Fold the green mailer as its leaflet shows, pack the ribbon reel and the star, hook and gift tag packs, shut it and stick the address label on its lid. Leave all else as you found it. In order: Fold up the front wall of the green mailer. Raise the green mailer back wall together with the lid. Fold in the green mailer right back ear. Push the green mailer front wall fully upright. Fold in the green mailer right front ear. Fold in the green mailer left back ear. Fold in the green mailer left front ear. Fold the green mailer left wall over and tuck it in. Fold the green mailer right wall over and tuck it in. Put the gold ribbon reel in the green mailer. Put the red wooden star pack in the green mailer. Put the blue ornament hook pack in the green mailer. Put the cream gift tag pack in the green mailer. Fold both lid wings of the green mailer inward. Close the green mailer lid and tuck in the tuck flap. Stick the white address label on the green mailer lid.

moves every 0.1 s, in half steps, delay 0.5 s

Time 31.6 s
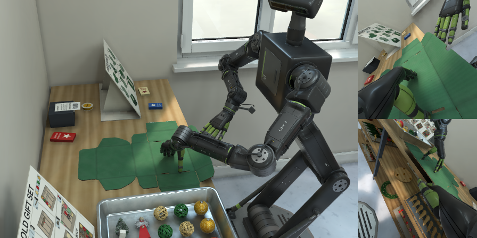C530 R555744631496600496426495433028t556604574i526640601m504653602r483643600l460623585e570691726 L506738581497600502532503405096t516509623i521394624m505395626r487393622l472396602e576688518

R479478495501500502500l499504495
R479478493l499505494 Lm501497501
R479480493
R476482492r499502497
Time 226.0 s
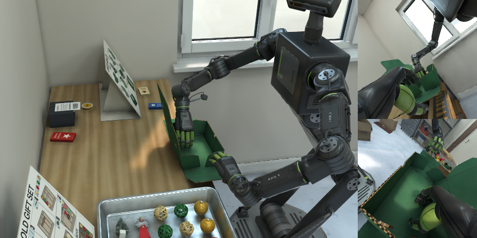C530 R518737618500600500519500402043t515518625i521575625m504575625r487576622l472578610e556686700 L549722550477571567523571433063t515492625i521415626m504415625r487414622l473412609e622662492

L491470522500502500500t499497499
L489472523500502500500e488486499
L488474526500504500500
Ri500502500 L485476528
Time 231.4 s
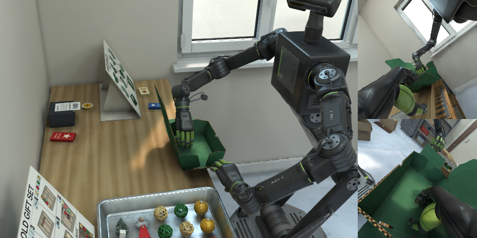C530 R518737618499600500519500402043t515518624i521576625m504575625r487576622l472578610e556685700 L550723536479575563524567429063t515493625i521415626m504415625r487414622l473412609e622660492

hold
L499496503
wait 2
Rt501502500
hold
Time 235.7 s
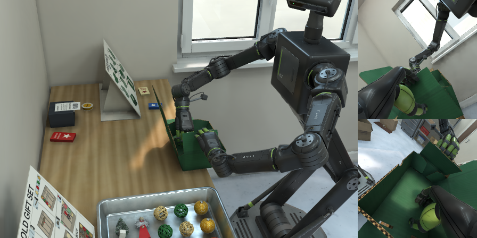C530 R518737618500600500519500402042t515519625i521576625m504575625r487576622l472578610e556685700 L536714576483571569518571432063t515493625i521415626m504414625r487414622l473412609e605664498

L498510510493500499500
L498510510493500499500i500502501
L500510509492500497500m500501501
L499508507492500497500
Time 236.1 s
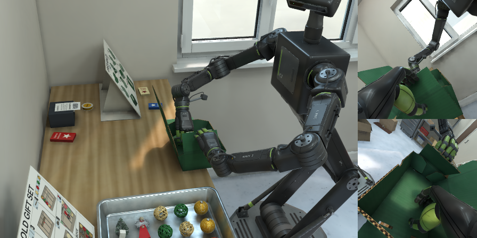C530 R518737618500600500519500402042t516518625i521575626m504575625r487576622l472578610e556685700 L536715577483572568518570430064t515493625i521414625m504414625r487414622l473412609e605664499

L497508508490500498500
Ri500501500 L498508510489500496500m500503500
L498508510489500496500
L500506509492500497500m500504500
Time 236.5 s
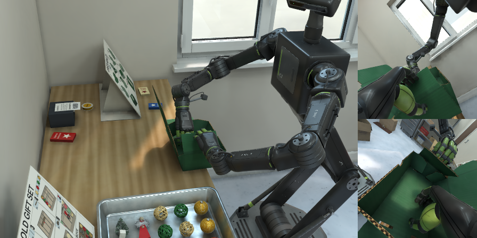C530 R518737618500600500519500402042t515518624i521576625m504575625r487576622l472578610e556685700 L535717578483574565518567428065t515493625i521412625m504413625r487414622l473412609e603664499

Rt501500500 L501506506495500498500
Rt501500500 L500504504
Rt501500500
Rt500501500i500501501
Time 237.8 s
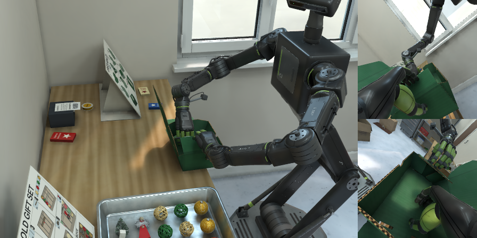C530 R518737618500600499519499402043t515518624i521575626m504575625r487576622l472578610e556685700 L535720580485582556519558421064t515492625i521414626m503414625r487414622l473412609e601661500

Rt500501501 L504512504489500496500m502505500
L503510505491502496500m502506500
L503510505
hold
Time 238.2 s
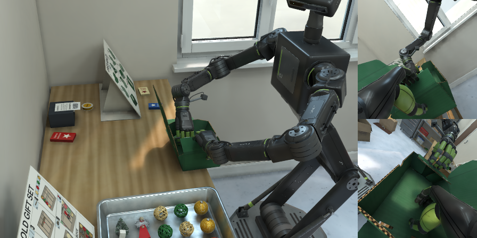C530 R518737618500600499519499402043t515518624i521575625m504575625r487576622l472578610e556685700 L535720580487586550521552417064t515492625i521414626m503413625r487414622l473412609e600658500

hold
hold
R507510505t501500500 Lm501505501
R510494506499502498500
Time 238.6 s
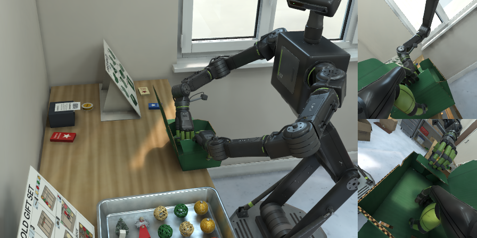C530 R518737618500600500519500402042t515518624i521576625m504575625r487576622l472578610e556685700 L535721580488589545522546414063t515492625i521414626m504414625r487414622l473412609e598655500

R511468508499504498500
R510442511500506500500i501500500
R508434512498510501500t499499500i500499500 Lm501504502
R505436513497514499500
R499438516497518499500i500499500 Lm501503501
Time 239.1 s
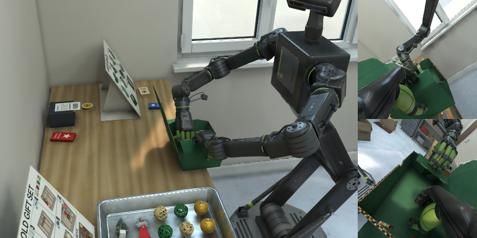C530 R518737618500600500519500402042t515519625i521576625m504575625r487576622l472578610e556685700 L535721580488589545522546414063t515492625i521414626m504415625r487414622l473412609e598655500

R495440521497522499500
R494452528496524500500 L506510504
R493466535496528500500 Lm500502501
R487482545496530500500
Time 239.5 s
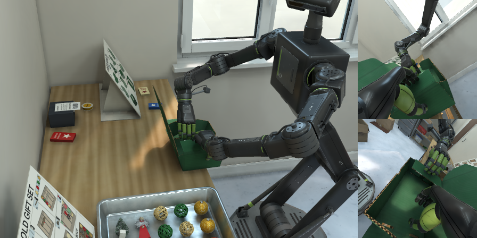C530 R520728620500600500514500401043t516518625i521577626m504575625r487576622l472578610e556682705 L535721580488589545522547414063t515492625i521414626m504415625r487414622l473412609e598655500

R483494551497530499500
R480500553497530499500
R481502552496530502500
R484502544496530502500
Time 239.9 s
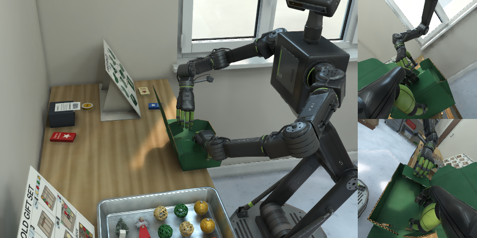C530 R519716624500600498498498400043t515518624i521576626m504575625r487576622l472578610e557678712 L535721580488589545522547414063t515492625i521414626m504415625r487414622l473412609e598655500

R489506532498528501500 Lm501502500
R495514516500518500500
R501522506500508500500 Lm501501500
R503518501
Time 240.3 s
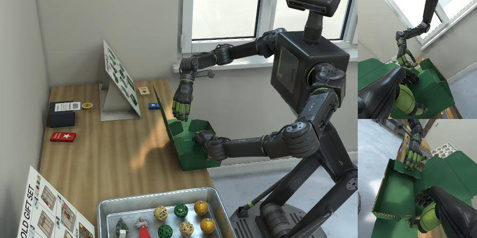C530 R516714634499600495476495403043t515518625i521576626m504575625r487576622l472578610e563676721 L535721580488589545522547414063t515492625i521414626m504415626r487414622l473412609e598655500

hold
hold
hold
Lm500502502
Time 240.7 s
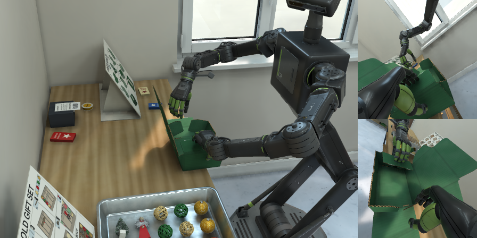C530 R513715641498600494458493410043t515518625i521576626m504575625r487576622l472578610e568676726 L535721580488589545522546414063t515492625i521414626m504415625r487414622l473412609e598655500

hold
R504496503
Lm501501501
Lm501501501
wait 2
R500500500
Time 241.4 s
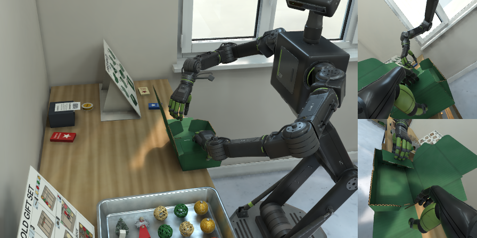C530 R513718641498600494457493410043t515518625i521576626m504575625r487576622l472578610e568677726 L535721580488589545522546414063t515492625i521414626m504415625r487414622l473412609e598655500

R498500501
R497502499
R496504497
R499506498499500503500
R503504501
R506504504
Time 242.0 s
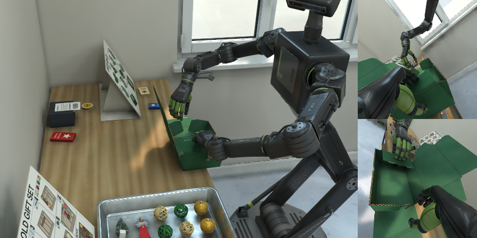C530 R513718641498600494457493410043t515518625i521576626m504575625r487576622l472578610e568676727 L535721580488589545522546414063t515492625i521414626m504415625r487414622l473412609e598655500

R508504503
R509504504
R509504504e501494506
R509504504 Lm500500501
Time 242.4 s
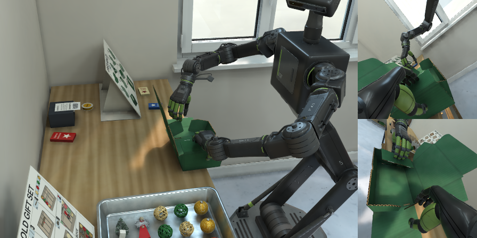C530 R512719641497600493457493410043t515518625i521576626m504575625r487576622l472578610e568677726 L535721580488589545522546414063t515492625i521414626m504415625r487414622l473412609e598655500

R509504504m499500501
R511506504
R510506502
R508504503
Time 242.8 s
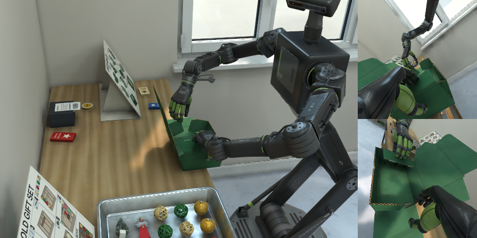C530 R513720641497600493457493410043t515518625i521576626m504575625r487576622l472578610e569677727 L535721580488589545522546414063t515492625i521414626m504415625r487414622l473412609e598655500

R505502502m501500499
hold
R503500501
Lm501501501
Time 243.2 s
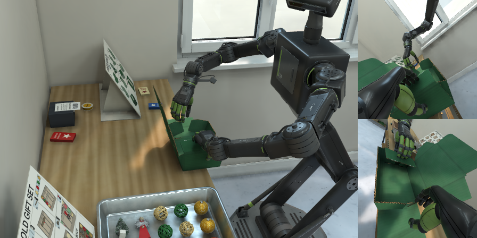C530 R515721642497600493457493410043t515518625i521576626m504575625r487576622l472578610e570677728 L535721580488589545522546414063t515492625i521414626m504414625r487414622l473412609e598655500

Rm500501500
hold
hold
hold
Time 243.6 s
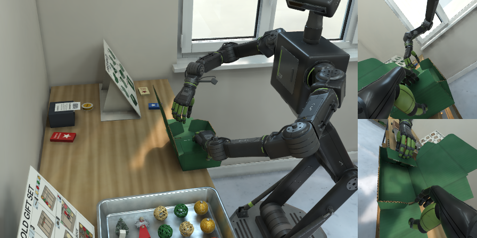C530 R516722642496600493457492410043t515518625i521576626m504575625r487576622l472578610e571677729 L535721580488589545522546414063t515492625i521414626m504414625r487414622l473412609e598655500

R501500502m499500501
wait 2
R501500502
Rm500501500
R501494502502498499500
R500482500502496499500
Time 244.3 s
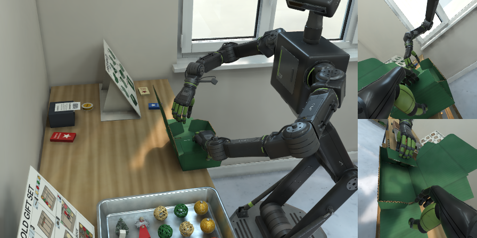C530 R516722642497600493457492410043t515518625i521576626m504576625r487576622l472578610e571677729 L535721580488589545522546414063t515492625i521414626m504414625r487414622l473412609e598655500

R496472497502490499500
R494468496501484497500
R492474493503478496500
R490484489504472494500m500499500
R489494488504470494500
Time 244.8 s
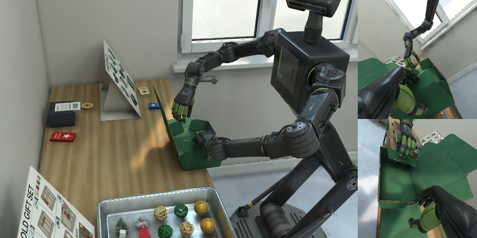C530 R516721642497600494458493410043t515518625i521576626m504576626r487576622l472578610e571677729 L535721580488589545522546414063t515492625i521414626m504414625r487414622l473412609e598655500

R491496487504468494500
R491496487504468494500
R490496485504470494500
R492498484504470494500
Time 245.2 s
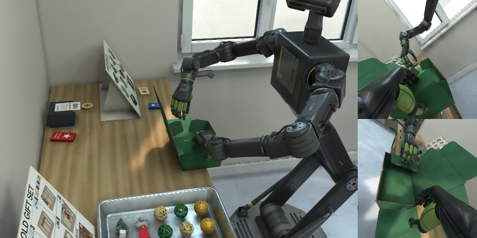C530 R515716641499600495468495406043t515518625i521576626m504576626r487576622l472578610e567675726 L535721580488589545522546414063t515492625i521414626m504414625r487414622l473412609e598655500

R492500484504470494500
R490506485503470492500
R489514488501470493500
R492526493499476494500
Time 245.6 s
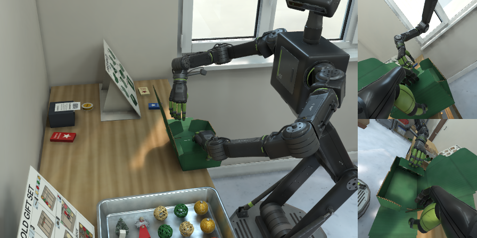C530 R512715638506600499493499400043t515518625i521576626m504575626r487576622l472578610e560675718 L535721580488589545522546414063t515492625i521414626m504414625r487414622l473412609e598655500

R499538498500486496500
R504538503502494499500
R506530504
R505518502
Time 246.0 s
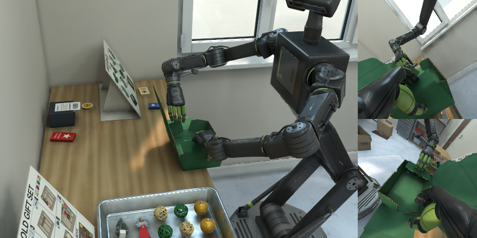C530 R510717634511599503516501401043t515518625i521576626m504575626r487576622l472578610e553675708 L535721580488589545522546414063t515492625i521414626m504414625r487414622l473412609e598655500

hold
hold
Rt500501500i500498500m500498500r500498500
R502498499t500505500i500495500m500494500r500495500l500497500
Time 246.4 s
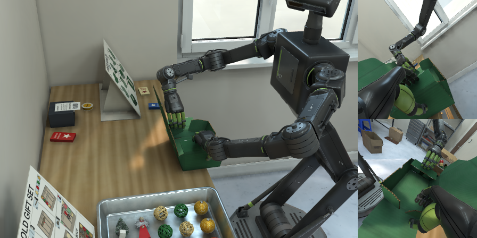C530 R510724634513599504526501403043t515518625i521576626m504575626r487576622l472578610e551677702 L535721580488589545522546414063t515492625i521414626m504414625r487414622l473412609e598655500

Ri500495500r500495500
R503498496t500505500i500495500m500494500r500494500l500497500 Lm500501500
Rt500505500i500494500m500494500r500494500l500496500
Rt500505500i500494500m500494500r500494500l500496500
Rt500505500i500494500m500494500r500494500l500496500
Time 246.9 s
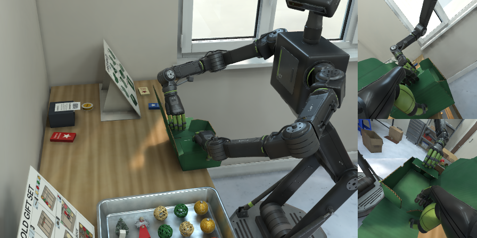C530 R510726634513599504526501403042t515518625i521575626m504574626r487575622l472578610e552678702 L535721580488589545522546414063t515492625i521414626m504414625r487414622l473412609e598655500

Rt500505500i500494500m500494500r500494500l500495500
Rt500505500i500494500m500494500r500494500l500495500
Rt500505500i500494500m500494500r500494500l500494500 Lm501501502
Rt500505500i500494500m500494500r500494500l500494500 Li500501500
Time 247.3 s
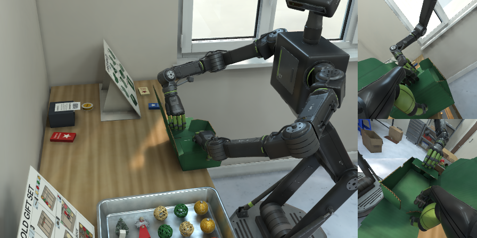C530 R511726633513599504526501403030t515524625i521569626m504567626r487569622l472574610e552678701 L535721580488589545522546414063t515492625i521414626m504414625r487414622l473412609e598655500

Rt500505500i500494500m500494500r500494500l500494500
Rt500505500i500494500m500494500r500494500l500494500
Rt500506500i500494500l500494500
Rt501511496i499494497m501497498r501497499l500489500 L505504502500502500500m500502501
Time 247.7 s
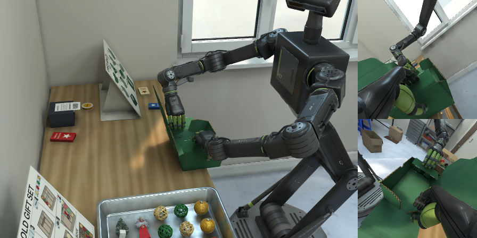C530 R511726633513599504526501403015t515530625i521560626m504559626r487560622l472568610e552678701 L535721580488589545522546414063t515492625i521414626m504414625r487414622l473412609e598655500

Rt502524490i499489494m501494496r501494498 L506500499504502500500
Rt504534482i499486491m501490493r501492496l501494499 L506494495509500500500
Rt503531484i499485492l502496498 L505488488514500502500
Rt503530484i499482491m501489494 L509486487518502504500m501504499
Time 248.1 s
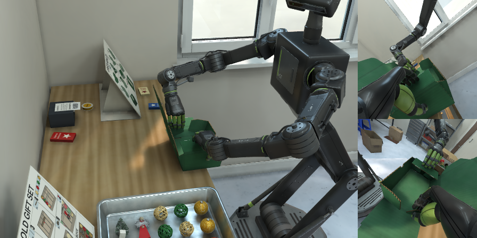C530 R511726633513599504526501403004t515534625i521554626m503552626r487555623l472560610e552678701 L535721580488589545522546414063t515492625i521415626m504414625r487414622l473412609e598655500

Rt504529485i503480491m501490495r501498499 L512486487518502504500
Rt503528486 L511488490515500504500
Rr500499500 L510490493513500503500
hold
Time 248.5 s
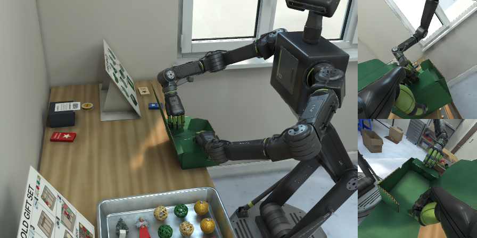C530 R510726633513599504526501403000t516540623i518552624m504551625r487551621l472551609e552678701 L536720579488586549521551417063t515492625i521415626m504413627r487414622l473412609e600657500

Lm500499500
hold
Rt501529485
hold
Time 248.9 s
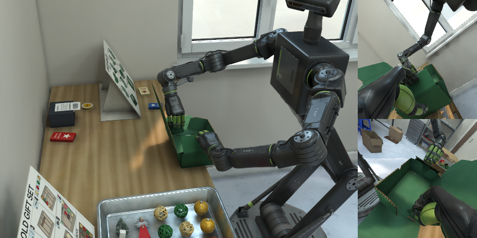C530 R510726633513599504526501403000t517540623i520552625m503550625r488549620l473550608e552678701 L538718577485579560519561423062t515492625i521415626m505416625r487414622l473412609e604661498

Lm499499500
L503498501
L505498502m499498500
hold
hold
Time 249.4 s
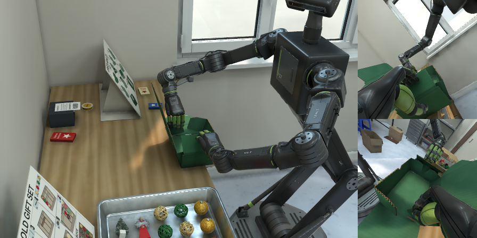C530 R510726633513599504526501403000t516540623i519552625m502550625r488549621l473550608e552678701 L538717577485578561519563425062t515492625i521415626m505416625r487414622l473412609e605661498

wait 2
R504498503499500503500
R505500502498500505500t500529485
R507502501498500510500
R508504503497500513500 Lm501499500
R509502504497500513500
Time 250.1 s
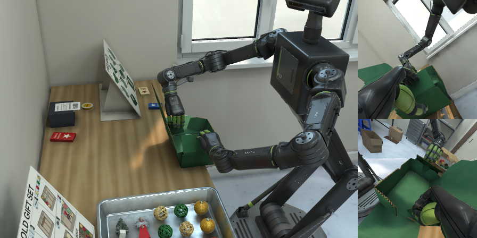C530 R510726633513599504526501403000t516540623i519552625m502550625r488549621l473550608e552678701 L538717577485578561519563425063t515492625i521415626m503414625r487414622l473412609e605661498

R511502504496500511500i500479489r500500501
R508504503496500511500 Lm500500499
R508504503497500513500
R510504502497500513500t499528486i499480490r501496498e509498518 Lm500501500
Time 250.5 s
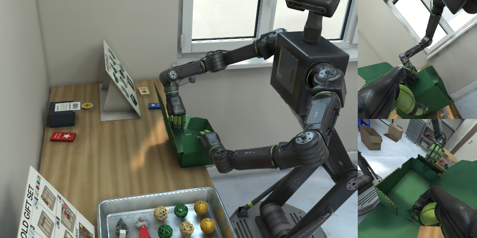C530 R511727633508600503526501403000t516540623i519552625m502550625r488549621l473550608e553679703 L538717577485578561519563425063t515492625i521415626m503414625r487414622l473412609e605661498

R510504502496498511500 Li500499500
R508504503496498511500
R508506503498500510500
R507504501497500508500
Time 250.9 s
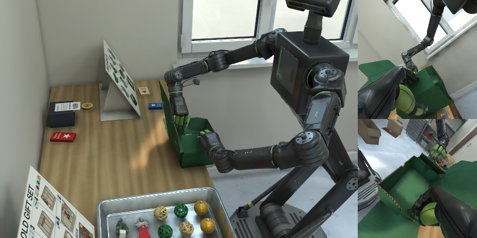C530 R512728633500600501526501403000t516540623i520552625m502550625r487549622l473550608e556680707 L538717577485578561519563425063t515492625i521415626m504414625r487414622l473412609e605661498

R505502502499500507500
hold
Lm499500501
hold
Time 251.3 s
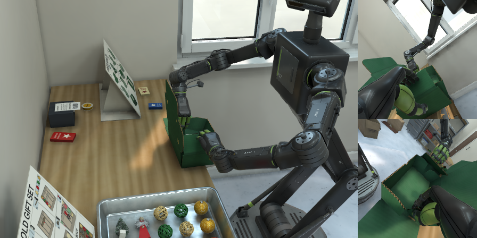C530 R513729634491600499526501403000t516539623i522552625m502550624r488548621l473550608e558680712 L538717577485578561519563425063t515492625i521414626m504414625r487414622l473412609e605661498

hold
Lm500501500
R502500499
R500504500
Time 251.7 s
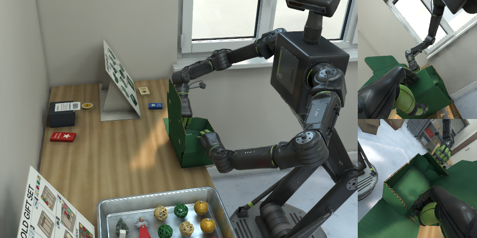C530 R514730634488599498526501403000t516539623i522552625m502550624r488548621l473550608e560681713 L538717577485578561519563425063t515492625i521414626m504414625r487414622l473412609e605661498

R500508500 Lm500501500
R501510502
R501510502500500500500t497529485r500498499
R499510503
hold
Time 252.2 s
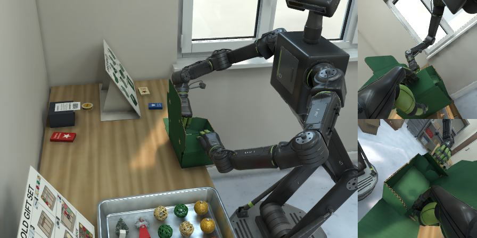C530 R514730634488599498526501403000t516539623i522552625m502550624r488548621l473550608e560681713 L538717577485578561519563425063t515492625i521414626m504414626r487414622l473412609e605661498

Lm501501500
hold
R500510504
hold
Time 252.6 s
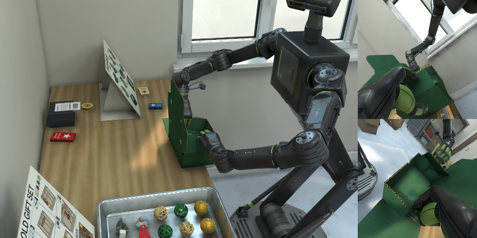C530 R514731633487599497526501403000t516539623i522552625m503549624r488547620l473550608e560681713 L539717577485578561519563425063t515492625i521414626m504415626r487414622l473412609e605661498

Lm500500499
hold
L503498501502498499500
L506498504504496498500
L512498505504494496500m500499501
L520498508506490495500
L523498511508488494500
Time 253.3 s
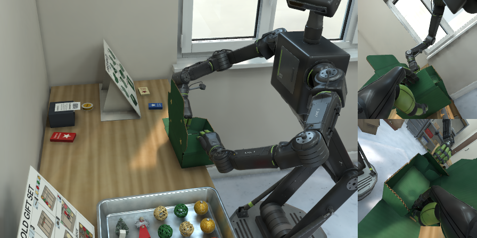C530 R514731633487599497526501403000t516539623i522552625m503549624r488547620l473550608e560681713 L538717577485578561519563425063t515492625i521414626m504415625r487414622l473412609e605661498

L524498512509488491500
L524498512509488491500
L522498513512488492500
L522498513510488493500m499501500
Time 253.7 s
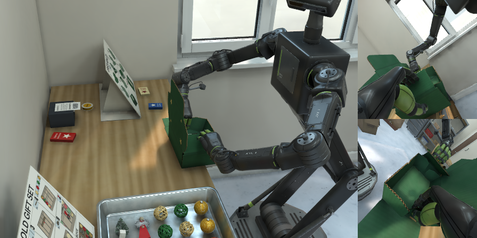C530 R514731633488599497526501403000t516539623i522552625m503549624r488547620l473550608e560681713 L540717577485577562522564426063t515492625i521414626m504415625r487414622l473412609e607662497

L522500513510490493500
L522502513511490495500
Rt496529485i497479489m502492496 L522502513511490495500
L519502515511490495500
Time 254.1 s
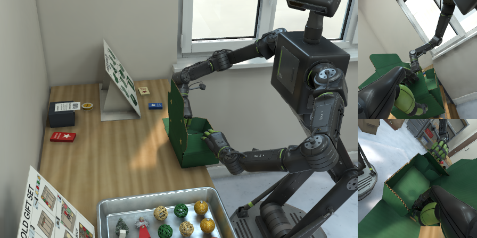C530 R514731633487599497526501403000t516539623i522552625m503549624r488547620l473550608e560681713 L545717580484574566532567433063t515492625i521414626m504414626r487414622l473412609e612664495

L514502520511488495500
L509504522511488495500m501500500
L505502527513488495500e507526510
L500502527513490498500
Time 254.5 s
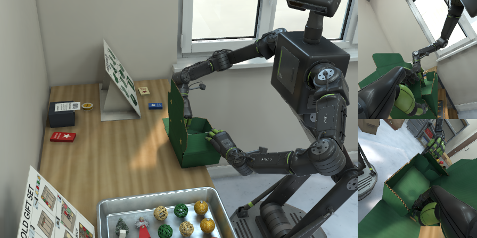C530 R514731633487599497526501403000t516539623i522552625m503549624r488547620l473550608e560681713 L549717582482569570541570442063t515492625i521414626m503414625r487414622l473412609e618667495

L499502521509492500500
R499512503 L497502513
L499500507502498499500
R500510504t495529485m502493496
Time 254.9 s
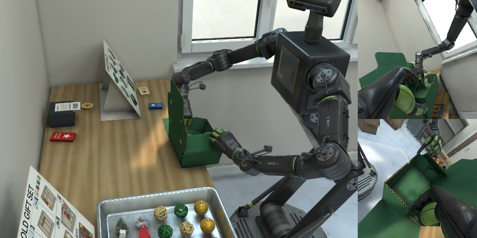C530 R514731633487599497526501403000t516539623i521551625m503549624r488547620l473550608e560681713 L552717585478564574548573450063t515492625i521414626m503415625r487414622l473412609e622671495

hold
Rm501494497 Lm500501499
Rm500495498
hold
